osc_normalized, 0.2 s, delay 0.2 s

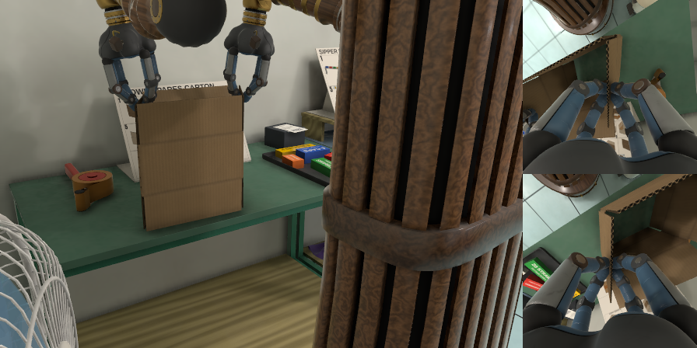R 515 -89 1092, 9 14 -99, 97 21 12, 5, tips 0 -12 176, 12 1 176, 1 12 176, -12 -1 176. L 556 171 1093, -9 -14 -99, -22 97 -12, 7, tips 0 14 177, 13 -1 177, 0 -13 177, -13 1 177. Base. Camera -447 615 1296, 73 -59 -33, -62 -78 1

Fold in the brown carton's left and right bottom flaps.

[0.125, -0.014, 0.003, -0.021, 0.009, 0.314, 1.00, 0.000, 0.000, 0.000, 0.000, 0.000, 0.000, 0.000, 0.000, 0.000, 0.000, 0.000, 0.000, -0.093, -0.018, 0.008, 0.003, -0.003, 0.317, 1.00, 0.000, 0.000, 0.000, 0.000, 0.000, 0.000, 0.000, 0.000, 0.000, 0.000, 0.000, 0.000, 0.000, 0.000, 0.000]
